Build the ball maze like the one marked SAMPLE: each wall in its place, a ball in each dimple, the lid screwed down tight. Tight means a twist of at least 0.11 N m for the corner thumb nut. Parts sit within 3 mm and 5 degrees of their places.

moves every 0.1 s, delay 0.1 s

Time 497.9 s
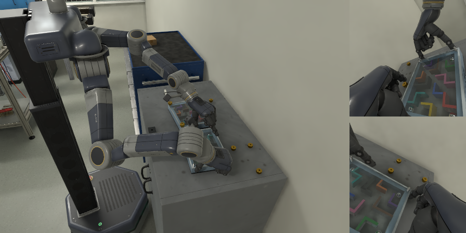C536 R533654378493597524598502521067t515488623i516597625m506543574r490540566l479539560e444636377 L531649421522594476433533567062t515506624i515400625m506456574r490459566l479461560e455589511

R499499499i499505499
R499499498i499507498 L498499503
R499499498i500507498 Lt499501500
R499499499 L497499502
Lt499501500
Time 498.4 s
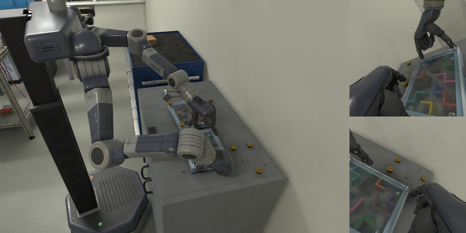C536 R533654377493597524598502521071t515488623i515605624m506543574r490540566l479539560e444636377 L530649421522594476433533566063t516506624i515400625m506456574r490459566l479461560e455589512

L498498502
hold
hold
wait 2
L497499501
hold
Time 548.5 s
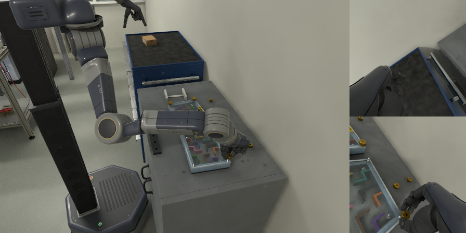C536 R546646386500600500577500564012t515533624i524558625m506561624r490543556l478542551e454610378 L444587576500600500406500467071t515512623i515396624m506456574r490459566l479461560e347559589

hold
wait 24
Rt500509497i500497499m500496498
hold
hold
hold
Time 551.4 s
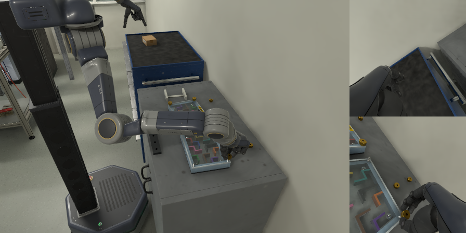C536 R546647386500600500577500564012t515533624i524558625m506562624r490543556l478542551e454610378 L444587576500600500406500467071t515512623i515396624m506456574r490459566l479461560e347559589

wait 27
R499500500
R499501500t501508498i499496499m500495499
R499501500
R499501500
R498501500
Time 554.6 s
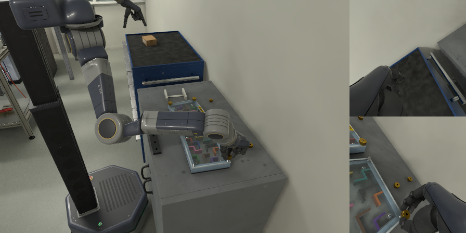C536 R546647386500600500577500564012t515533624i524558625m506562625r490543556l478542551e454610378 L444587576500600500406500467071t515512623i515396624m506456574r490459566l479461560e347559589

hold
R499500500
hold
hold
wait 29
Rt502508498i498496498m500494497
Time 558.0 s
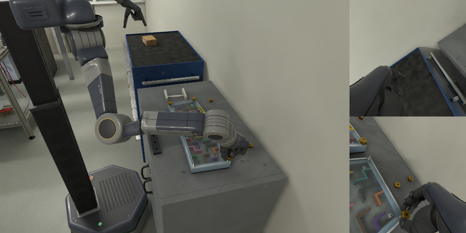C536 R546648386500600500577500564012t515533624i524558625m506562625r490543556l478542551e454610379 L444587576500600500406500467071t515512623i515396624m506456574r490459566l479461560e347559589

hold
hold
hold
Ri500496499m500496498
hold
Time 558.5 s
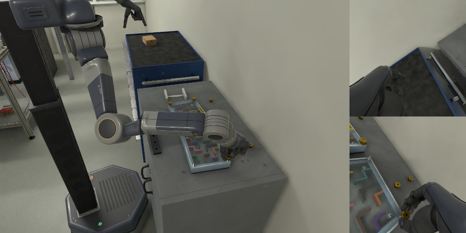C536 R546648386500600500577500564012t517532624i523558625m506561624r490543556l478542551e454610379 L444587576500600500406500467071t515512623i515396624m506456574r490459566l479461560e347559589

Rt499509497
hold
hold
hold
hold
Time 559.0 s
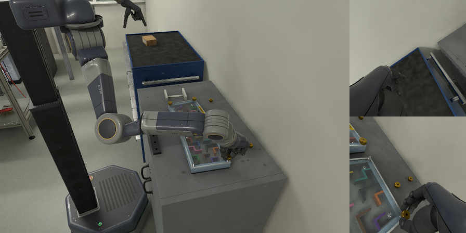C536 R546648386500600500577500564012t516533624i524558625m506561624r490543556l478542551e454610379 L444587576500600500406500467071t515512623i515396624m506456574r490459566l479461560e347559589

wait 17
R499500500
R499501500
R498501500
R498501500
R499501500
hold
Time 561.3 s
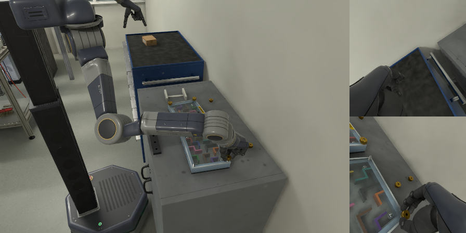C536 R546648386500600500577500564012t516533624i524558625m506561624r490543556l478542551e453611379 L444587576500600500406500467071t515512623i515396624m506456574r490459566l479461560e347559589

hold
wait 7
Rt499508498m501496499
hold
hold
hold
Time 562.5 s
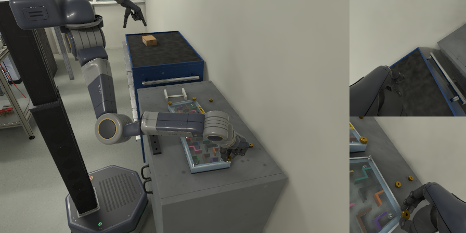C536 R546649386500600500577500564012t515533624i524558625m507562625r490543556l478542551e454611379 L444587576500600500406500467071t515512623i515396624m506456574r490459566l479461560e347559589

hold
hold
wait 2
Rt502509498m499495498
hold
hold
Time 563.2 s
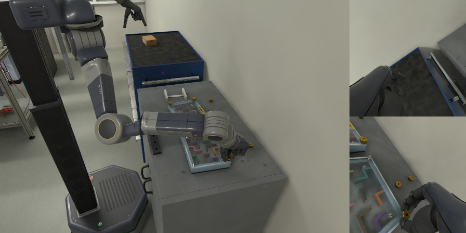C536 R546649386500600500577500564012t515533624i524558625m506562625r490543556l478542551e454611379 L444587576500600500406500467071t515512623i515396624m506456574r490459566l479461560e347559589

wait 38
R499500500
hold
R499500500
R499500500
R499501500
hold
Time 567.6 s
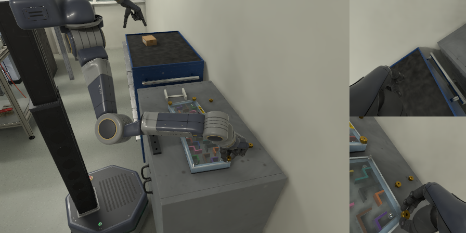C536 R546649386500600500577500564012t515533624i524558625m506562625r490543556l478542551e454611379 L444587576500600500406500467071t515512623i515396624m506456574r490459566l479461560e347559589

hold
hold
hold
hold
hold
hold
hold
hold
hold
hold
hold
hold
hold
hold
hold
hold
hold
hold
hold
hold
hold
hold
hold
hold
hold
hold
hold
hold
hold
hold
hold
hold
hold
hold
hold
hold
Rt501510497i499497499
hold
hold
hold
hold
hold
hold
hold
hold
hold
hold
hold
hold
hold
hold
hold
hold
hold
hold
hold
R499500500
hold
R499501500
hold
Rm500494497
R500501500t501511496
Rt501513496i499496499m500493497
Rt501514496
Ri499496499
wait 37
Rt501514495m500494498
hold
hold
hold
hold
hold
hold
hold
hold
hold
R499501500500504500500
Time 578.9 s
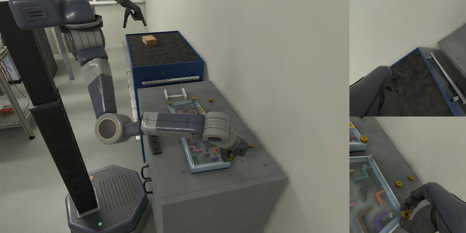C536 R546650386500600500577500564011t515533624i524558625m506561624r490543556l478542551e454611379 L444587576500600500406500467071t515512623i515396624m506456574r490459566l479461560e347559589

R500500500500508500500
R500500500500513500500
R500500500500517500500
R500500500500518500500
R500500499500518500500
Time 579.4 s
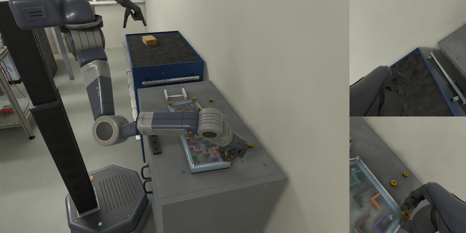C536 R546649386500600500589500546011t515533624i524558625m506561624r490543556l478542551e451614381 L444587576500600500406500467071t515512623i515396624m506456574r490459566l479461560e347559589

R500500499500518500500e492507505
R500501499500518500500e493506505
R500501499500519500500e494507507
R499500499500519500500
R500501499500518500500
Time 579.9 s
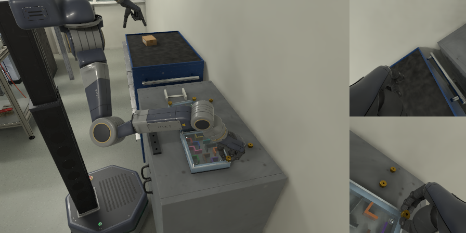C536 R546649386500600500599500512011t515533624i524558625m506561624r490543556l478542551e447618384 L444587576500600500406500467071t515512623i515396624m506456574r490459566l479461560e347558589

R500501499499518500500t500511497i500496499m499494498
R499500499499518500500t500510497i500497499m499496498
R500500498500518500500t500511497m500495498
R500501498500518500500t501510497
R499501498500518500500m500496499
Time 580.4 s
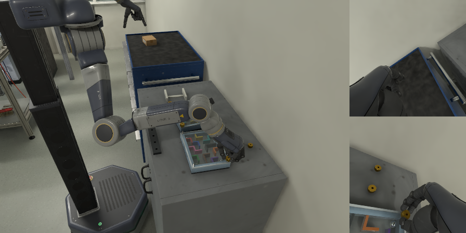C536 R547650386501600500597499475011t515533624i524558625m506561624r490543556l478542551e447622390 L444587576500600500406500467071t515512623i515396624m506456574r490459566l479461560e347559589

R499501498500518501500t501512496m500495498e505501504
R500500498500518501500t501513496i499496499m500494498e507499502
R500500498500518500500t501513496
R500501499500518500500
R500501498500518500500m499494498
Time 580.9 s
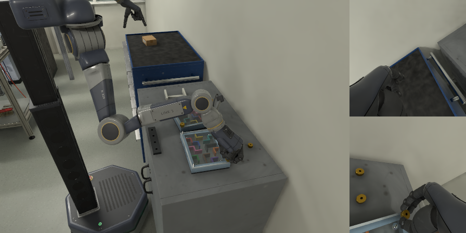C536 R547650386500600500582500443011t515533624i525558625m507561624r490543556l478542551e450623393 L444587576500600500406500467071t515512623i515396624m506456574r490459566l479461560e347559589

R499500498500518500500
R499500498500518501500
R499501498500518501500
R499501498500518500500
R499500498500518500500e514494501
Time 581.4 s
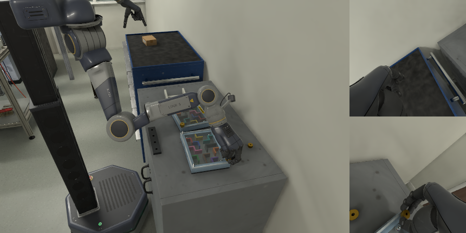C536 R547650386501600500558500419011t516534624i525558626m506561625r490543556l478542551e456622396 L444587576500600500406500467071t515512623i515396624m506456574r490459566l479461560e347559589

R499501497500518501500i498495498
R499501497500518501500
R498500498500519500500
R498501498500519500500
R498501498500518501500
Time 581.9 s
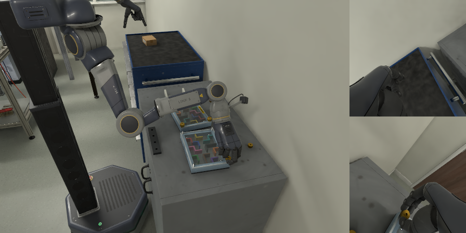C536 R547650386501600500530500405011t516533624i524558625m506561624r490543556l478542551e462619397 L444587576500600500406500467071t515512623i515396624m506456574r490459566l479461560e347559589

R498501498500518501500
R498501498500518501500
R498501498501517500500
R498501498501514500500
R498501499500510501500
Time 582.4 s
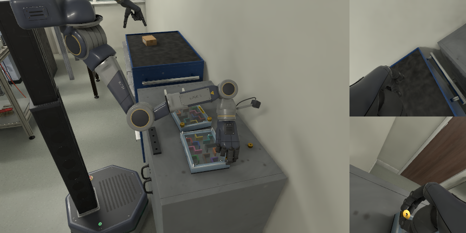C536 R547650386501600500498500400011t516533624i524558625m506560624r490543556l478542551e470616401 L444587576500600500406500467071t515512623i515396624m506456574r490459566l479461560e347559589

R498501499500506501500
hold
hold
hold
hold
Rt499514496m500495498
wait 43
Rt498514495m501496498
hold
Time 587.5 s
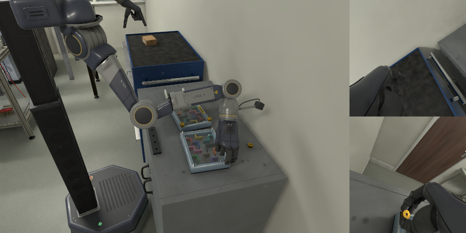C536 R547650386500600499490499401011t515533624i524558625m506561624r490543556l478542551e473614402 L444587576500600500406500467071t515512623i515396624m506456574r490459566l479461560e347559589

hold
hold
hold
hold
hold
hold
Rt501514495m499494498
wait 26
Rt502514496
hold
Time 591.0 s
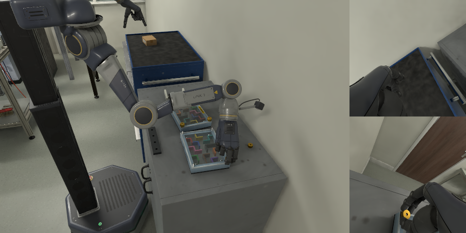C536 R547650386500600499490499401011t515534624i524558625m506561625r490543556l478542551e473614402 L444587576500600500406500467071t515512623i515396624m506456574r490459566l479461560e347559589

hold
hold
hold
hold
hold
hold
hold
hold
hold
hold
hold
hold
hold
hold
hold
hold
hold
hold
hold
hold
hold
hold
hold
hold
hold
hold
hold
hold
hold
hold
hold
hold
hold
hold
hold
hold
hold
hold
hold
hold
Rt500514495
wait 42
Rt500513496
Rt500506498i499497499m500498499
Rt500499500i500501500m500501500
Rt500498500i500502500m500502500
Rt500498500i500503500m500503500
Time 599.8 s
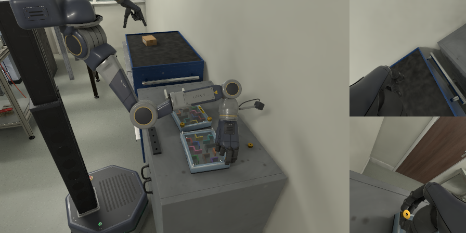C536 R547650385500600499490499401013t515532624i524559625m506562624r490543556l478542551e473614402 L444587576500600500406500467071t515512623i515396624m506456574r490459566l479461560e347559589

Rt500497500i500504500m500504500
Rt500494500i500509500m500506500r500499502l500499502
R499499500t500494500r500499504l500499503
Rt500496500i500505500m501503501r500497505l501498506
Rr500499506l501499503
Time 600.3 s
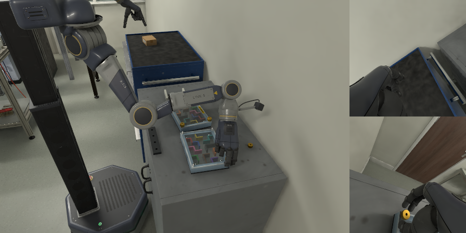C536 R547650385500600500490500400027t515526624i524568625m506568624r490542558l478541552e473614402 L444587576500600500406500467071t515512623i515396624m506456574r490459566l479461560e347559589

hold
Rr500500504l500500502
hold
hold
Rr500500501l500500502
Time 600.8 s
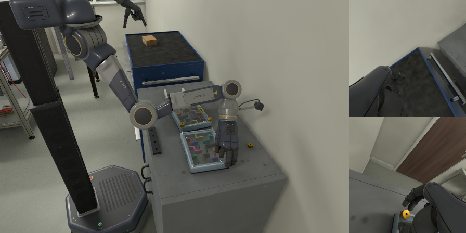C536 R547650385500600500490500400030t515524624i524569625m507569625r490540566l478540558e473614402 L444587576500600500406500467071t515512623i515396624m506456574r490459566l479461560e347559589

hold
R499500500500499500500
R498499500500494500500l501499501
R498499500500488500500e490505493
R498499499500478500500e482508489
R498499499500468500500e474512488
R499499500501464500500e470513489
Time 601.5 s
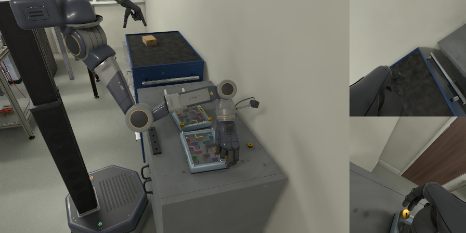C536 R546650386499600500510500400030t515524624i524569625m507569625r490540566l479539560e468617399 L444587576500600500406500467071t515512623i515396624m506456574r490459566l479461560e347559589

R499499500501463500500e471512490
R499499500500462499500e471510491
R499500500500462499500e474507492
R499500499500463500500e478503491
R499499499500463500500
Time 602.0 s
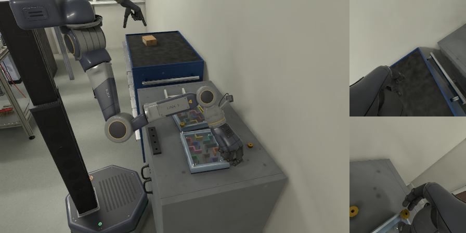C536 R546650386500600500572500431030t515524624i524569625m507569625r490540566l479539560e452622394 L444587576500600500406500467071t515512623i515396624m506456574r490459566l479461560e347559589

R499499499500462500500
R499499500501462500500
R499500499501463500500
R499500499500463500500e500487481
R499500499500462500500
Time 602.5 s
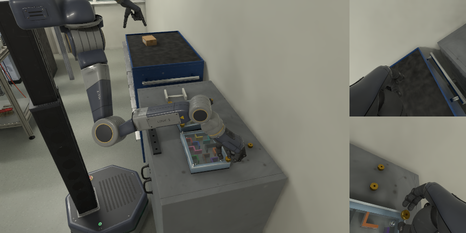C536 R546650386500600500600500502030t515524624i524569625m507569625r490540566l479539560e446619385 L444587576500600500406500467071t515512623i515396624m506456574r490459566l479461560e347559589

R499499498501462500500
R499499499501462500500
R499499500500462500500
R499499500500462500500
R499499500501464500500
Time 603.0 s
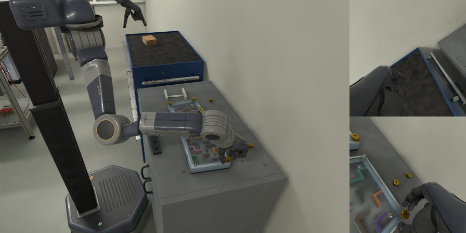C536 R546650385500600499578501562030t515524624i524569625m507569625r490540566l479539560e454611379 L444587576500600500406500467071t515512623i515396624m506456574r490459566l479461560e347559589

R500499500501472499500
R499499500500481499500
R498499500500490500500
hold
hold
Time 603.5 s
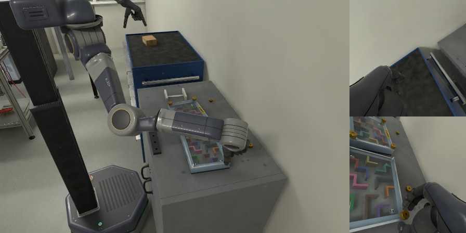C536 R546650385500600500543500590030t515524624i524569625m507569625r490540566l479539560e465602378 L445587576500600500406500467071t515512623i515396624m506456574r490459566l479461560e347559589

hold
hold
hold
hold
hold
R499499500
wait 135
R499500499t500501500i500499500m500499500
R499501499t501506499i499497499m500497499r500500499l500500499
Rt500501500i500499500m500499500r499500500l500501500
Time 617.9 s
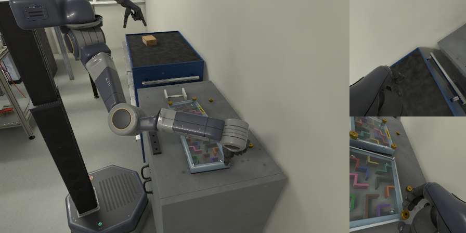C536 R546650385500600500543500590027t515526624i524568625m507568625r490540566l479539559e465602378 L444587576500600500406500467071t515512623i515396624m506456574r490459566l479461560e347559589

Rt500505499i500498499m500497499r500500499l500500499
Rt500500501i500499501m500499501r500500501l500500501
Rt500502500i500499500m500498500r501500500l500499500
Rt500499501m500500501r500500501l500500501
Rt500505499i500497499m500496499r500500499l500500499
Rt500503501i500496501m500495500r499500500l500501500
Rt500503501i500497501m500495500
Rt500498500i500496500m500495500
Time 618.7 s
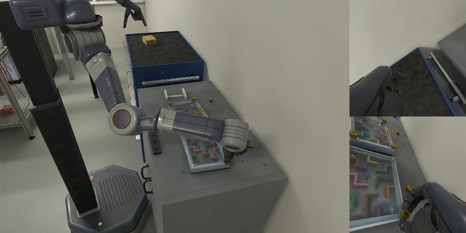C536 R546650385500600500543500590017t515531624i524564626m507562625r490540566l479539559e465602378 L444587576500600500406500467071t515512623i515396624m506456574r490459566l479461560e347559589

Ri500494500m500499500
Ri500494500
Rt500504499i500498499m500497499
Rt501516496i499494497m499492497r500500498l501500498
Rt502519495i498492497m499490496r500500497
Rt502516495i498492497l501500497
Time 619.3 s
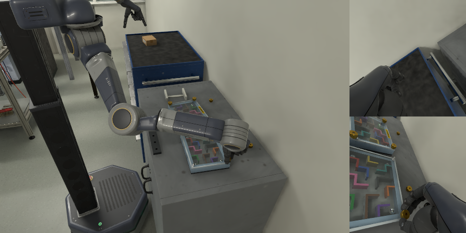C536 R547650385500600500543500590012t515532624i524559625m506559625r490540564l479540558e465602378 L444587576500600500406500467071t515512623i515396624m506456574r490459566l479461560e347559589

Rt502518494i498490496m500490495r500500497
Rt502521492i498488495m500489494r500500497l501500498
Rm500489495l500500498
Ri498489496r500500497l500500498
Rl500500498
hold
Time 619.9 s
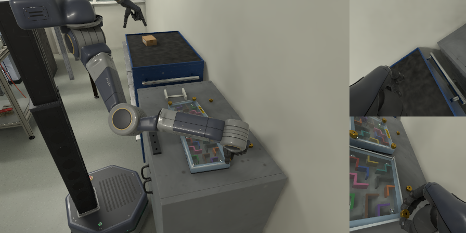C536 R547650385500600500543500590011t515533624i525559625m507559625r490540559l479540554e465602378 L445587576500600500406500467071t515512623i515396624m506456574r490459566l479461560e347559589

Rm499489495r500501498l500501498
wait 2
R498499500500501500500r500501499l500501499
R498499500499504500500
R498499500499508500500e491504497
R498499500500513500500t503520493r500501499
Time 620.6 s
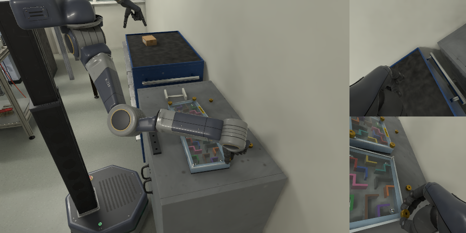C536 R547650385500600500547500588010t514533624i525559625m506559625r490541557l478541552e464603378 L445587576500600500406500467071t515512623i515396624m506456574r490459566l479461560e347559589

R498499500500516500500i497489496
R498499500500518500500t504523491i497488495m499487494r500501499
R498499500500519500500t505527489i497486494m499486493r500501499
R498499500500518500500t505529487i497484494m499484492
R498499500500518499500
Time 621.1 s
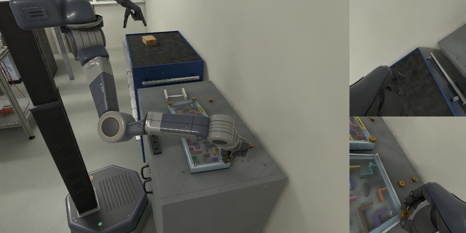C536 R546650385500600500572501569010t515534624i525559625m506559625r490543556l478542551e456608378 L445587576500600500406500467071t515512623i515396624m506456574r490459566l479461560e347559589

R499499500500518499500
R499499501500518500500i495484493m500486492e489508503
R499499501500518500500t504525489i495485494m500488494e489507503
R499499501500518500500t504527488i496484493m500487493
R499499501500519500500t504529487i497483493
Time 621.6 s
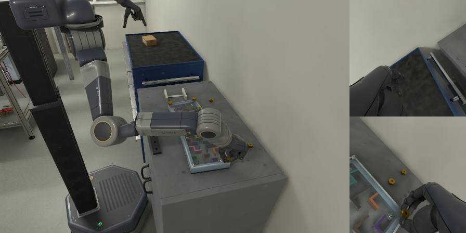C536 R546650385500600500593500537010t515534624i524560625m506557625r490543556l478542551e448615381 L445587576500600500406500467071t515512623i515396624m506456574r490459566l479461560e347558589

R499499500500519500500
R499499501500518500500
R499499501500518500500
R499499501500518500500
R500499501500518500500
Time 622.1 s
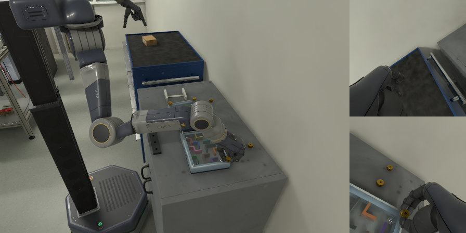C536 R546650385500600500600500506010t516534624i525559625m507558625r490543556l478542551e446618384 L444587576500600500406500467071t515512623i515396624m506456574r490459566l479461560e347559589

R500499501499518500500e501504505
R500499501499517500500
R500499501500514500500
R500499501500510500500
R500499500500505500500
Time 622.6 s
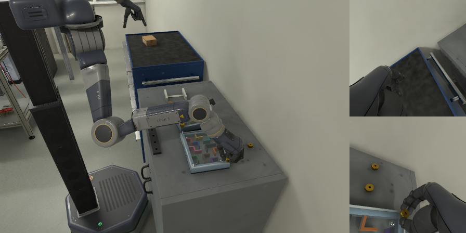C536 R546650385500600500597500476010t515534624i525559625m507557624r490543556l478542551e446621388 L444587576500600500406500467071t515512623i515396624m506456574r490459566l479461560e347559589

hold
R499499500
hold
Rt504526489i496485494m498489495
Rt503521492i497488495m498492496l500500499
hold
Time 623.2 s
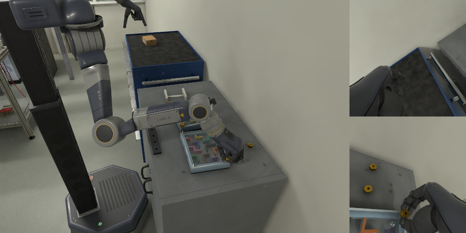C536 R546650385500600500596500474010t516534624i524560625m506557624r490543556l478542551e446622389 L444587576500600500406500467071t515512623i515396624m506456574r490459566l479461560e347559589

hold
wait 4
R500499500500504500500
R500499500500509500500
R500499500500513500500t502523491i497487495
R500499500500517500500t503526489i497486494m500491496
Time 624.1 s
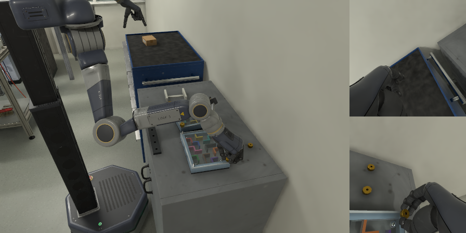C536 R546650385500600500595500468010t516533624i524560625m505557624r490543556l478542550e447622390 L444587576500600500406500467071t515512623i515396624m506456574r490459566l479461560e347559589

R500499499500518500500t503529487i496484494m500489495
R500499499500518500500t504530486i496483493m500488494
R499499499499519500500
R499499499499519500500e510497503
R500499499500519500500e512496501
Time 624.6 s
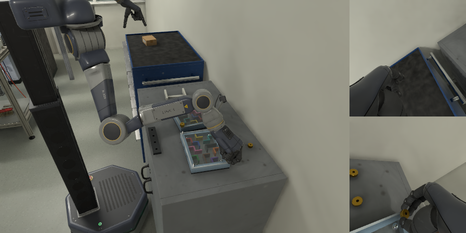C536 R546650385500600500579500439009t515534624i524560625m505557624r490543556l478542550e451623393 L444587576500600500406500467071t515512623i515396624m506456574r490459566l479461560e347559589

R500499499500519500500t503527488i497485493m500490495e513496503
R500498499500518500500t504530486i497483493m500489495e514496504
R500498499500518500500e515495504
R500499499500519500500e516495504
R500499499500519500500e516494504
